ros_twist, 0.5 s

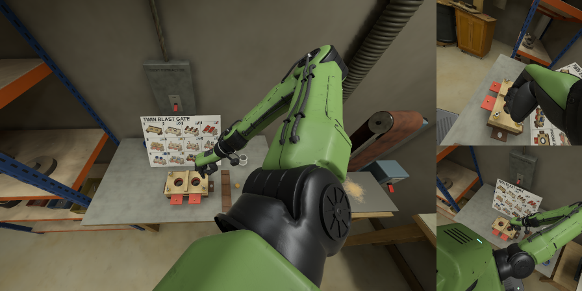R 333 -233 213, -9 22 -97, 78 62 7, 0, tips 21 44 80, 17 48 125, 6 43 75, -10 40 66. Base. Head -49 52. Camera 100 -58 778, 41 -47 -78, -75 -66 0

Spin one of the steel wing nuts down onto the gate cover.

twist: {linear: {x: -0.034, y: -0.023, z: -0.059}, angular: {x: 0.01, y: -0.17, z: -0.52}}
gripper: {position: 0.000}
thumb: {thumb_x: 0.000, thumb_y: 0.000, thumb_z: 0.000}
index: {index_x: 0.000, index_y: 0.000, index_z: 0.000}
middle: {middle_x: 0.000, middle_y: 0.000, middle_z: 0.000}
ring: {ring_x: 0.000, ring_y: 0.000, ring_z: 0.000}
cmd_vel: {linear: {x: 0.000, y: 0.000}, angular: {z: 0.000}}
head: {pan: 0.00, tilt: 0.00}
